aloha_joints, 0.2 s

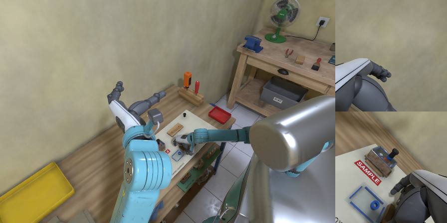R joints 15 29 -32 113 4 -81 50, 451 -219 52, 0 0 -100, 98 -21 0, 50, tips 15 3 125, 16 92 126, 6 44 79. L joints 88 26 -22 114 62 -80 115, 449 62 705, 16 -98 -8, -99 -17 2, 96, tips 15 12 123, 21 -106 124, 4 -106 125. Torso joints 390. Base. Camera 198 357 1021, 35 -60 -72, -88 -48 -3
[1.539, 0.462, -0.386, 1.988, 1.086, -1.389, 2.002, 1.00, 0.015, 0.012, 0.123, 0.021, -0.106, 0.124, 0.004, -0.106, 0.125, 0.270, 0.513, -0.553, 1.968, 0.067, -1.407, 0.874, 0.52, 0.015, 0.003, 0.125, 0.016, 0.092, 0.126, 0.006, 0.044, 0.079, 0.390, 0.000, 0.000, 0.000]

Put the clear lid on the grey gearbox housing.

[1.539, 0.462, -0.385, 1.987, 1.087, -1.388, 2.002, 1.00, 0.015, 0.012, 0.123, 0.021, -0.106, 0.124, 0.004, -0.106, 0.125, 0.270, 0.513, -0.553, 1.968, 0.067, -1.408, 0.874, 0.89, 0.015, -0.011, 0.124, 0.021, 0.103, 0.125, 0.004, 0.089, 0.124, 0.390, 0.000, 0.000, 0.000]
